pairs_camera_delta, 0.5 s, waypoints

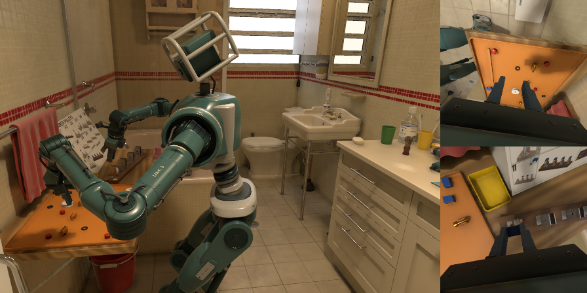R -496 49 1384, -34 79 51, 10 -50 86, 26. L -437 165 931, -3 78 63, -100 0 -4, 36. Base. Camera 590, 2 -95 -30

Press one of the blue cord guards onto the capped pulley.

R: position x=+0 y=+16 z=+23 rotation rx=+0.7 ry=+1.8 rz=+0.3 grip=-8 | L: position x=+0 y=+0 z=+0 | base forward=+0 left=+0 turn_left=+0.0
